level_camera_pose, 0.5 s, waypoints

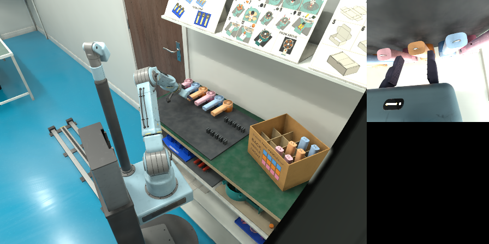R -60 1012 1538, 50 76 41, -63 0 78, 52. Base. Camera 1085, -4 63 78, 100 7 0
R485753634550576541437500578052 B500500500

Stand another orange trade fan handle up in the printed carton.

R488759636559564548437500578052
